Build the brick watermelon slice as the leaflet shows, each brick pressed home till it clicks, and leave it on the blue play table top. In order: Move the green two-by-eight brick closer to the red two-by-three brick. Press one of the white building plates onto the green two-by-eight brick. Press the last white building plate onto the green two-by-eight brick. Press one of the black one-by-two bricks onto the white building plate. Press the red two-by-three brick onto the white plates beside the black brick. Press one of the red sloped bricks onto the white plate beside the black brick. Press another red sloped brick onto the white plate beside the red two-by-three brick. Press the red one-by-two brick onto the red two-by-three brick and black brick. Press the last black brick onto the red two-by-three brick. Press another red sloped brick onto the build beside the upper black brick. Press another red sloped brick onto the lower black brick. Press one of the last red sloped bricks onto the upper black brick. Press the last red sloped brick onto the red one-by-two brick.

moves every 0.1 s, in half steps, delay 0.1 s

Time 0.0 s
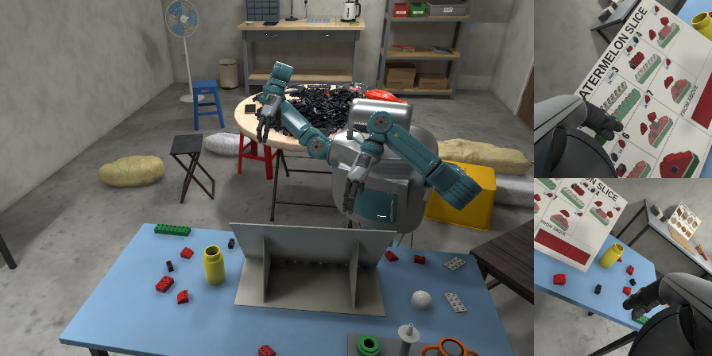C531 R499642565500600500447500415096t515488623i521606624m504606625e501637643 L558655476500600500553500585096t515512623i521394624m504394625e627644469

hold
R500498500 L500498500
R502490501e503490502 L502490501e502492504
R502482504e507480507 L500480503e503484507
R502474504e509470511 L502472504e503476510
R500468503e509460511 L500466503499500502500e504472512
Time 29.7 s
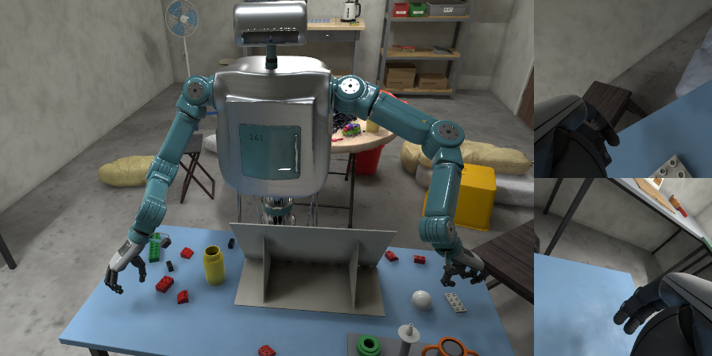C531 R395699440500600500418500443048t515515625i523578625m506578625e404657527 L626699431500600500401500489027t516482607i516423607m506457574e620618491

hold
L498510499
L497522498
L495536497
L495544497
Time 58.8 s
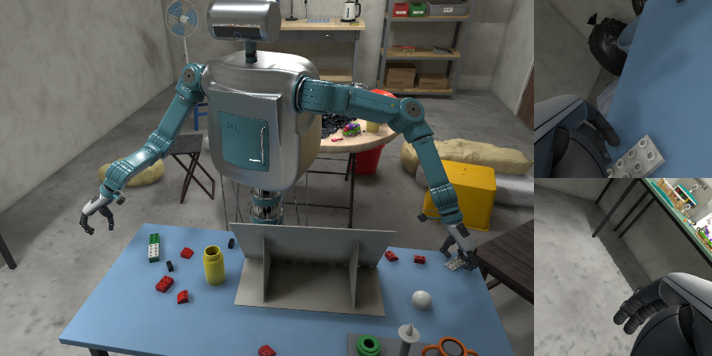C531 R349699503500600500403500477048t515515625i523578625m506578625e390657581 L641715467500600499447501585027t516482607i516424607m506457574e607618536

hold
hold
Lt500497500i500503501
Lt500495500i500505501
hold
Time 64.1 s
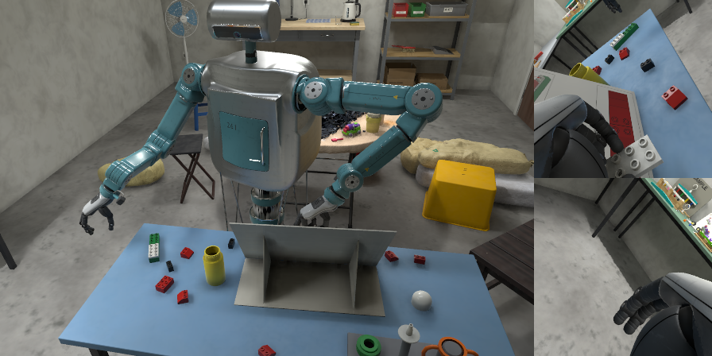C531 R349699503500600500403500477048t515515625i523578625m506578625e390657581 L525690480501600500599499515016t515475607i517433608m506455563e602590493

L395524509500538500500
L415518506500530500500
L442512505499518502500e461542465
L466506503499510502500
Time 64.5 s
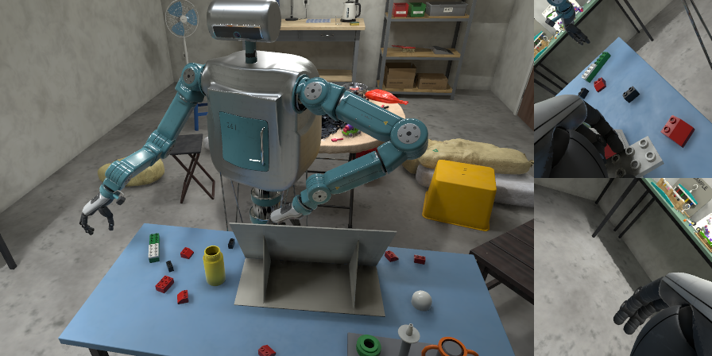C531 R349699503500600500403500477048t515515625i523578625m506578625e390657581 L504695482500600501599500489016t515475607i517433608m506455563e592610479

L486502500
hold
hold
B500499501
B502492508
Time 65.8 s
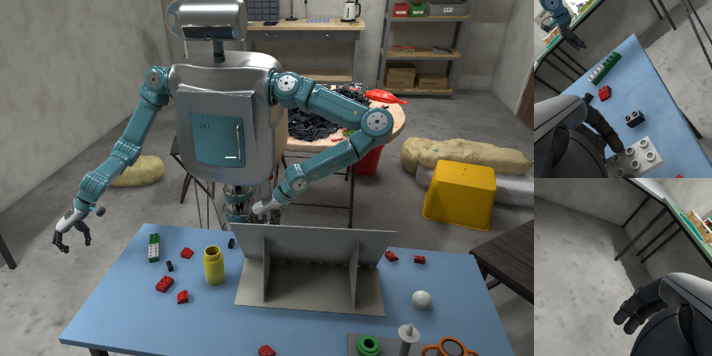C531 R336699480500600500411500455048t515515625i523578625m506578625e358657565 L490695495499600500600501510016t515475607i517433608m506455563e575613509

B508465537
B505478523
B502492509
hold
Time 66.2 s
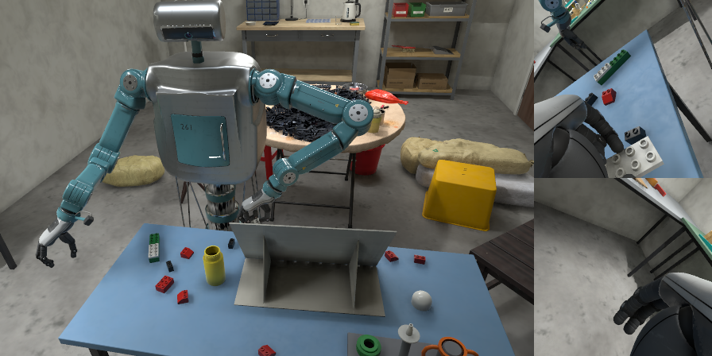C531 R332699467500600500417500445048t515515625i523578625m506578625e343657554 L482695500500600500598500521016t515475607i517433608m506455563e566613525

hold
hold
hold
hold
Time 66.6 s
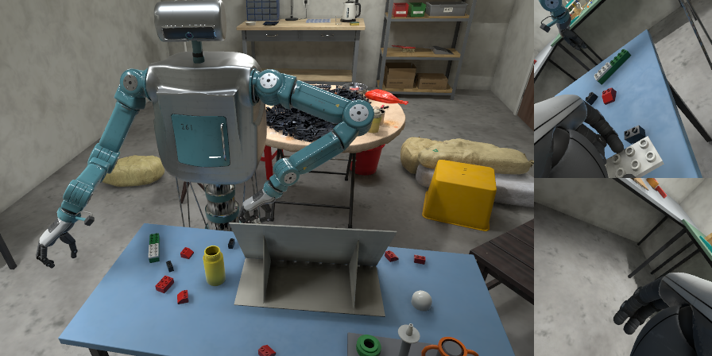C531 R333699467500600500417500444048t515515625i523578625m506578625e344657554 L483695500500600500598500522016t515475607i517433608m506455563e566613525

hold
L486500500
L463502501
L431504500
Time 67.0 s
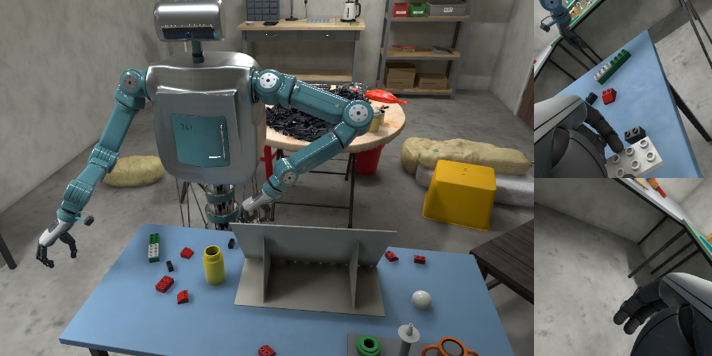C531 R332699467500600500417500444048t515515625i523578625m506578625e343657554 L482695500500600500598500522016t515475607i517433608m506455563e566614524

L404506503503500500500
L388506502
L381506501502500501500
L383504503503498502500
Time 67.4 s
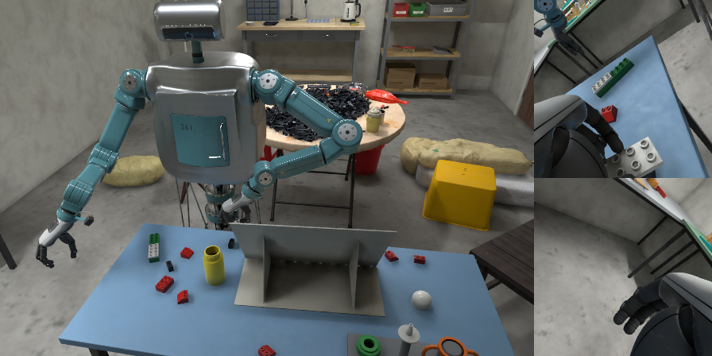C531 R332699467500600500417500444048t515515625i523578625m506578625e343657554 L463696500500600501598500521016t515475607i517433608m506455563e555627515

L384504504
L384508501502500501500e396552460
L382508500503500502500e391542464
L383508503
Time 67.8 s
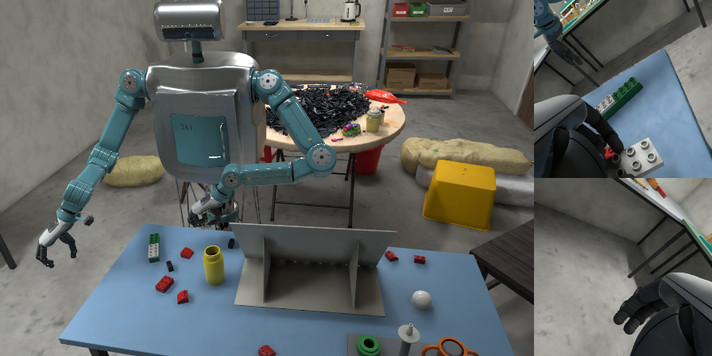C531 R332699467499600500417500444048t515515625i523578625m506578625e343657554 L438698501499600504598500522016t515475607i517433608m506455563e534641505

L382506504502500501500
L384506504502500501500
L388506502502500501500
L401508501
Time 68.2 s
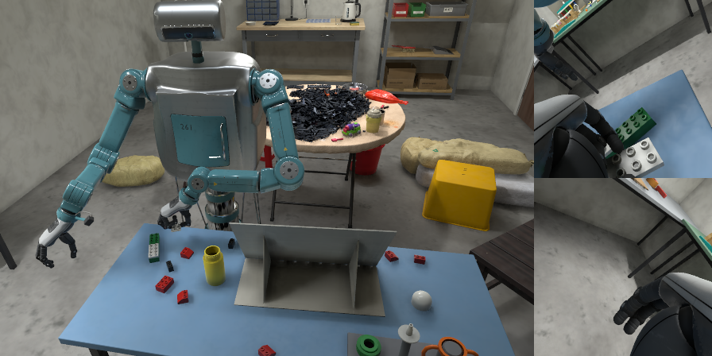C531 R332699467500600500417500444048t515515625i523578625m506578625e343657554 L412699502499600506597500522016t515475607i517433608m506455563e509648501

L420508502500500503500
L451512500
L477514498
L494518498
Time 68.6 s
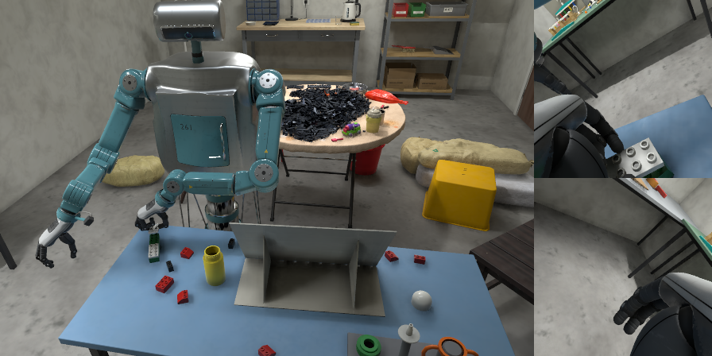C531 R332699467500600500417500444048t515515625i523578625m506578625e343657554 L395701502498600507597500522016t515475607i517433608m506455563e492650502

L499518502
L502516501
L502514501
L500510500
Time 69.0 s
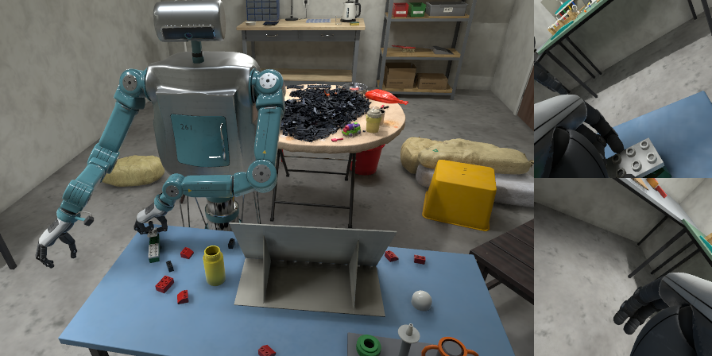C531 R332699467500600500417500444048t515515625i523578625m506578625e343657554 L394705502498600507597501522016t515475607i517433608m506455563e491651503

L500506500
Le499496494
hold
hold
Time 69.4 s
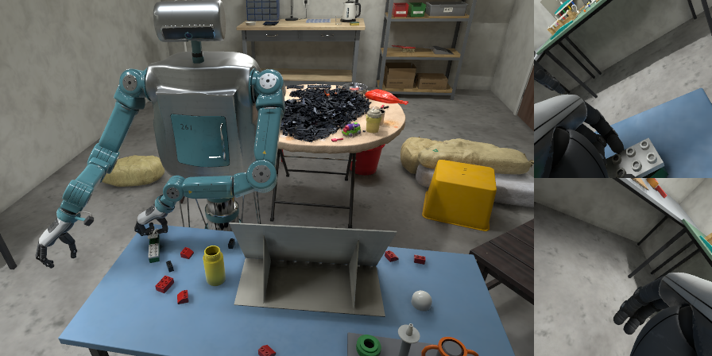C531 R332699467500600500417500444048t515515625i523578625m506578625e343657554 L394706502498600507597501522016t515475607i517433608m506455563e491651503

hold
L502502494515496503500
L501504488530492509500
L502506487535490513500
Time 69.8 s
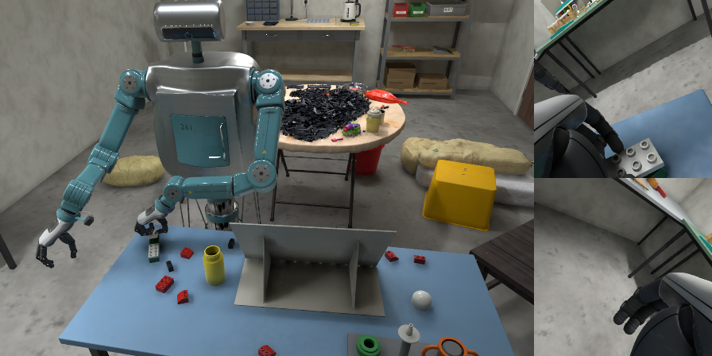C531 R332699467500600500417500444048t515515625i523578625m506578625e343657554 L394707502497599511597501523016t515475607i517433608m506455563e491651503

L503506490534490512500
L501506491520494507500
L500506493
L500506497502500501500
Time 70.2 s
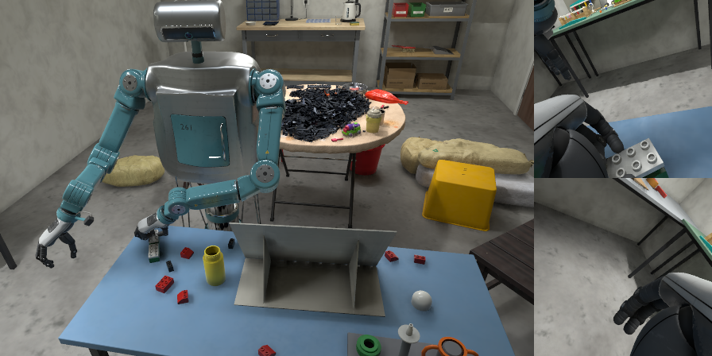C531 R332699467500600500417500444048t515515625i523578625m506578625e343657554 L394708500488594532595502530016t515475607i517433608m506455563e493651503

L500506500
L500506500
L500506500
hold
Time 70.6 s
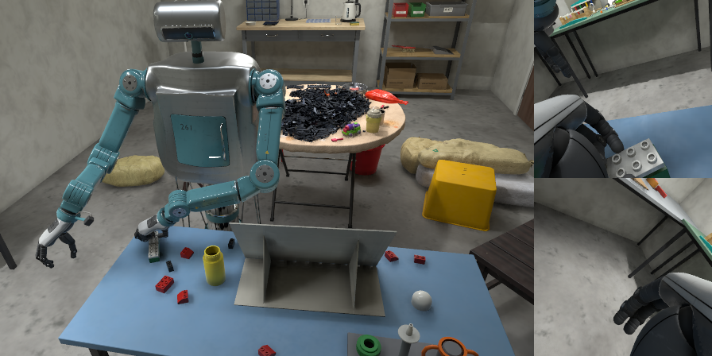C531 R332699467500600500417500444048t515515625i523578625m506578625e343657554 L394709500488594533595502530016t515475607i517433608m506455563e493651503

hold
L502500501
L502494501
L500494500500502500500
L500498500500504500500
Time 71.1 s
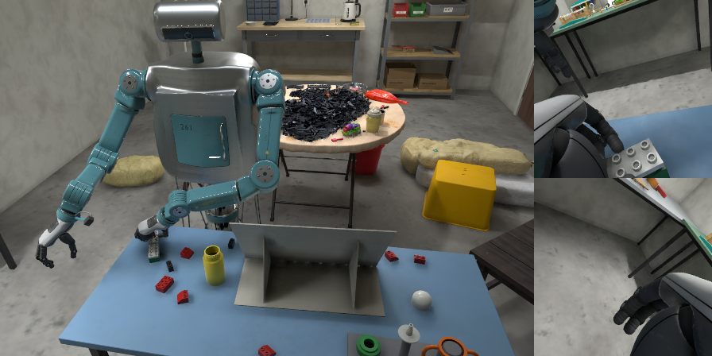C531 R332699467500600500417500444048t515515625i523578625m506578625e343657554 L394708500488594533595502530016t515475607i517433608m506455563e493651503

L499504502
L499508502
L502508501
hold
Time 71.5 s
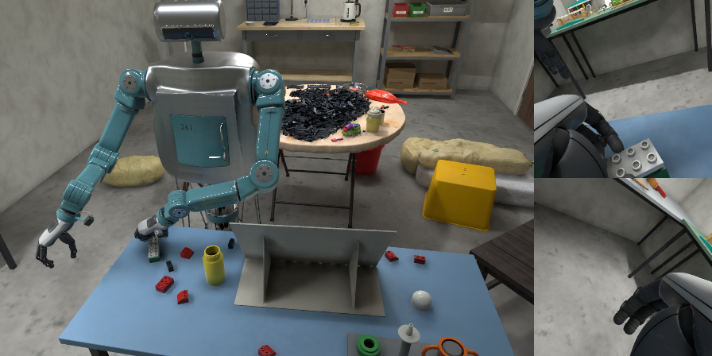C531 R332699467500600500417500444048t515515625i523578625m506578625e343657554 L394709500488594533596502528016t515475607i517433608m506455563e492651503

L503506500
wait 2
L502500501
L502496501
L502494501
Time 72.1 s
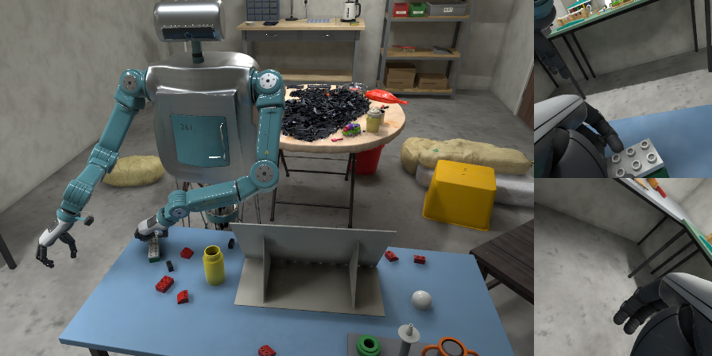C531 R332699467500600500417500444048t515515625i523578625m506578625e343657554 L394709500488594533596502528016t515475607i517433608m506455563e492651503

hold
L499502502
L499508502
L499508502
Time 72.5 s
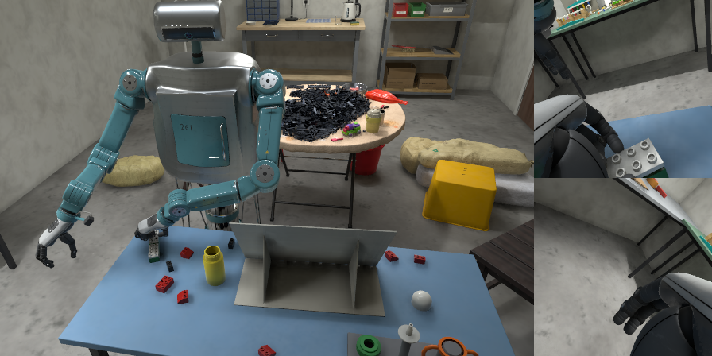C531 R332699467500600500417500444048t515515625i523578625m506578625e343657554 L394708500488594533596502528016t515475607i517433608m506455563e493651503

L500504500
L502504501
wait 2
L502496501
L502492501
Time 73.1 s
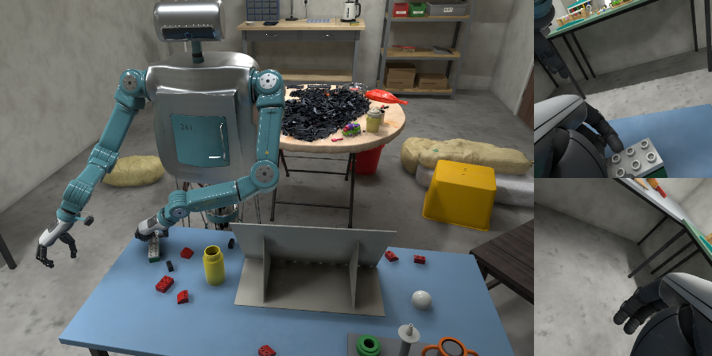C531 R332699467500600500417500444048t515515625i523578625m506578625e343657554 L394709500488594533596502528016t515475607i517433608m506455563e493651503

L498492499
L500496497
L500502497500502500500
L500506497
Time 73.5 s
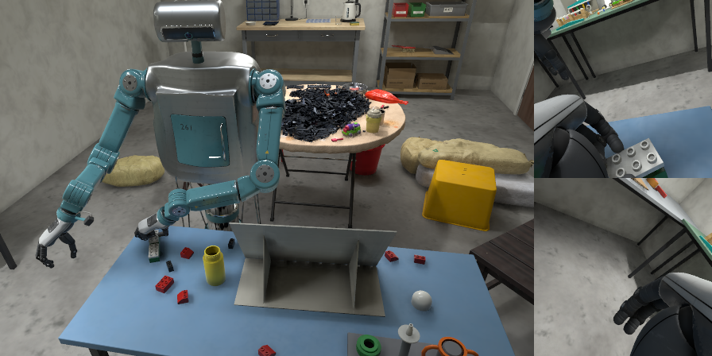C531 R332699467500600500417500444048t515515625i523578625m506578625e343657554 L394708500488594533596502528016t515475607i517433608m506455563e493651503

L498508499
L500506500
hold
hold
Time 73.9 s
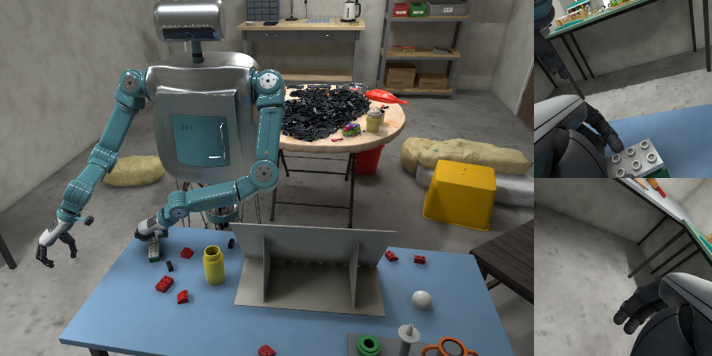C531 R332699467500600500417500444048t515515625i523578625m506578625e343657554 L394709500488594533596502527016t515475607i517433608m506455563e492651503

L500500500t501495498i502509496
L503494500
L502494501
hold
L499504502
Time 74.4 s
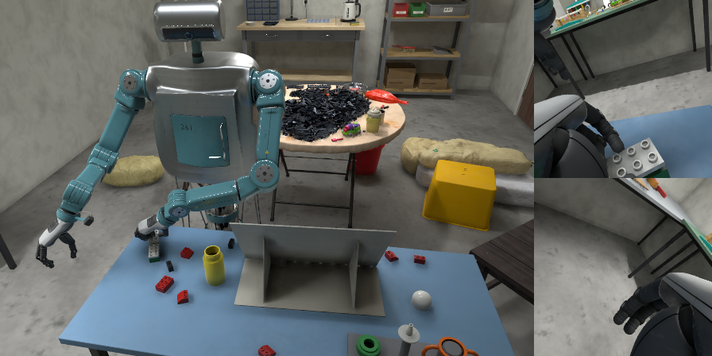C531 R332699467500600500417500444048t515515625i523578625m506578625e343657554 L394708500489594533596502527016t516475607i518433608m506455563e493651503

L499508502
L502508501
L502504501
hold
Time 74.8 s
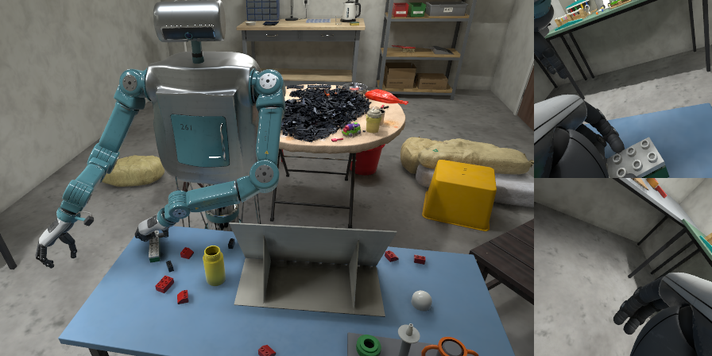C531 R332699467500600500417500444048t515515625i523578625m506578625e343657554 L394709500489594533596502527016t516475607i518433608m506455563e492651503

L500502500
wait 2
L500508500t500491496i502513494
L500514500t500488495i502516492
L502520501t500487495
L502528501i502515493
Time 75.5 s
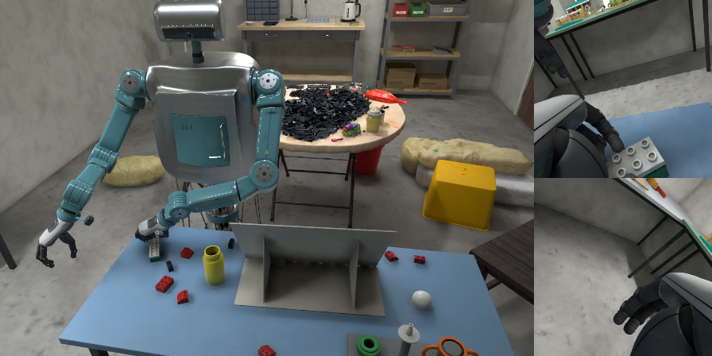C531 R332699467500600500417500444048t515515625i523578625m506578625e343657554 L394710500488594533596503527016t516475607i518434608m506455563e492651503

L502530501
L502530501t502485494
L502530501
hold
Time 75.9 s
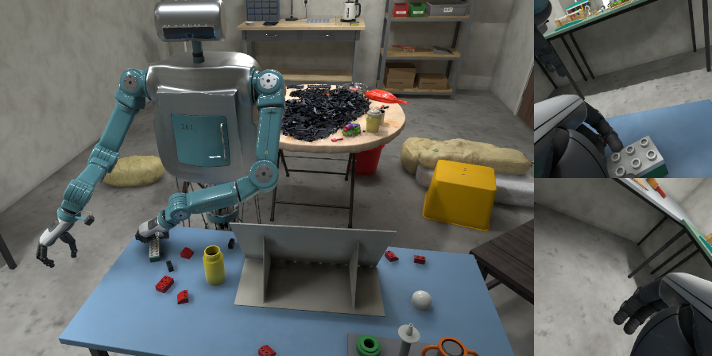C531 R333699467499600500417500444048t515515625i523578625m506578625e343657554 L394711500488594533596503527017t517476606i517434607m506455563e492651504

hold
hold
L502520504t499489498i502512496
L503514502t500496500i501504499
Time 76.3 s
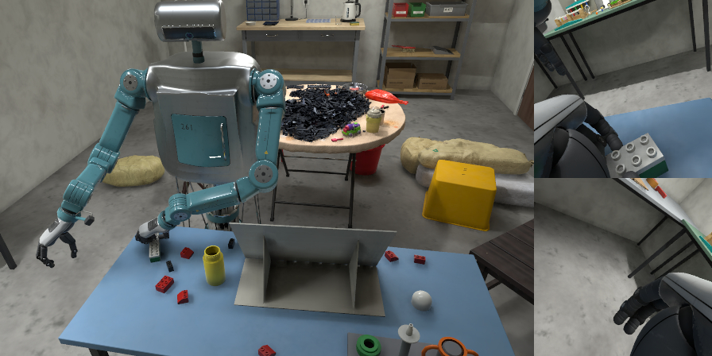C531 R333699467499600500417500444048t515515625i523578625m506578625e343657554 L394712500488594533596503527016t519476605i517433607m506455563e491652504

L502510504t500501500i500499500
L500504503t500502500
Lt499504501i499499500
Lt499504501i499498500
